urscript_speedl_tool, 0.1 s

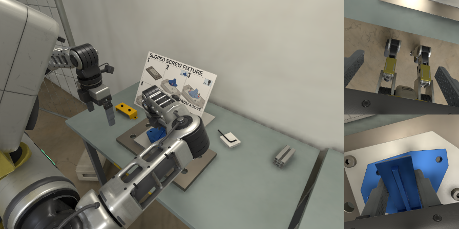R -39 611 649, 16 97 19, 76 0 -65, 40. L -250 453 566, 0 100 0, 76 0 -65, 110. Base. Camera 713, -1 63 78, 100 1 0

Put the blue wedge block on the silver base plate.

speedl(in_tool([-0.008, 0.000, 0.029, 0.00, 0.00, 0.00]), a=5) # right
rq_move(254) # right
speedl(in_tool([0.000, 0.000, 0.000, 0.00, 0.00, 0.00]), a=5) # left
rq_move(0) # left
set_base([0.000, 0.000, 0.00])
